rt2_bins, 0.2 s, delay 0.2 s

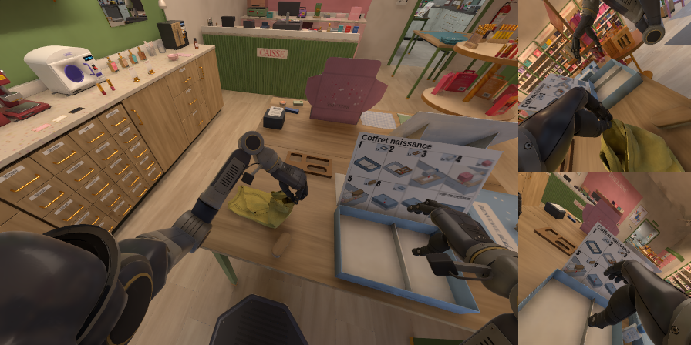R 379 -307 213, 34 0 -94, 94 -2 34, 86, tips 15 -3 124, 21 98 125, 4 97 125, -12 98 122, -28 98 106. L 449 -17 137, -4 -25 -97, 14 96 -25, 0, tips 14 -40 125, 22 -51 126, 6 -52 126, -13 -47 122, -28 -49 109. Base. Head 14 48. Camera 110 19 620, 65 17 -74, 25 -97 0

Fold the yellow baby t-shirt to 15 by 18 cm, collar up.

0 128 128 128 128 128 128 27 128 128 128 128 128 128 128 128 128 128 128 128 128 128 128 127 114 110 136 127 128 255 128 128 128 128 128 128 128 128 128 128 128 128 128 128 128 128 128 128 128 128
